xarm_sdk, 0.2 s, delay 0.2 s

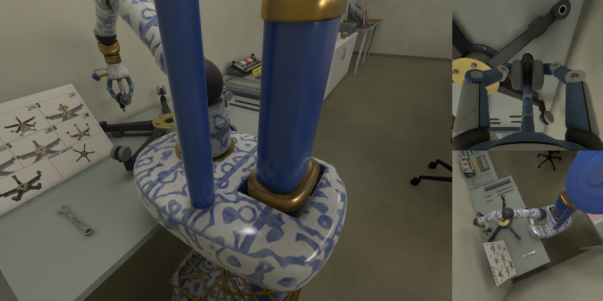R 630 -130 947, 0 0 -100, 87 -49 0, 37, tips 0 -32 145, 27 16 145, -14 8 146. Base. Camera -288 374 1296, 49 -66 -56, -81 -58 -3
arm.set_servo_cartesian([629.7, -130.4, 947.1, 179.9, 0.2, 60.5])
arm.set_gripper_position(224)
arm.move_thumb(0.0, -32.4, 145.5)
arm.move_index(27.2, 16.2, 145.5)
arm.move_middle(-13.9, 8.2, 145.6)
base.move(0.0, 0.0, 0.0)

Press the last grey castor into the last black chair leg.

arm.set_servo_cartesian([629.6, -131.0, 947.4, 179.9, 0.2, 60.5])
arm.set_gripper_position(137)
arm.move_thumb(0.0, -10.9, 137.1)
arm.move_index(0.0, -1.7, 130.5)
arm.move_middle(9.3, -4.7, 131.2)
base.move(36.3, 12.3, 0.0)
